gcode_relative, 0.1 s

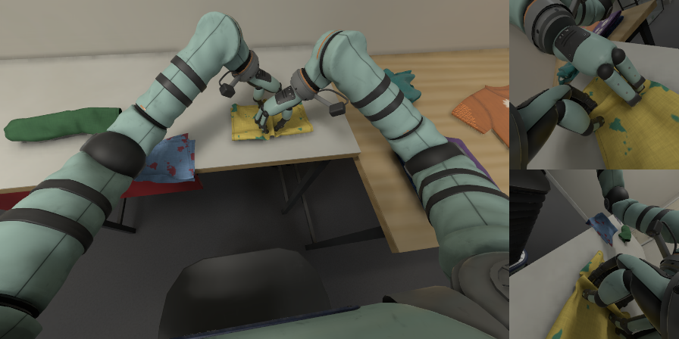R 484 -109 863, 0 3 -100, 0 100 3, 13, tips 13 28 103, 18 53 105, 3 55 105. L 554 -106 862, 0 -2 -100, 0 100 -2, 6, tips 14 -34 102, 18 -51 104, 3 -54 104. Base. Head -8 50. Camera 191 -12 1244, 43 -9 -90, -13 -99 3

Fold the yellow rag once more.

T1 G91 G1 X0.0 Y0.0 Z0.0 A0.0 B0.0 C0.0 S14.1
T1 M100 (thumb) -0.5 4.4 -0.8
T2 G91 G1 X0.0 Y0.0 Z0.0 A0.0 B0.0 C0.0 S0.0
T2 M100 (thumb) 0.8 -5.4 -1.7
T2 M100 (index) 0.0 3.1 -0.9
T2 M100 (middle) 0.0 2.2 -0.8
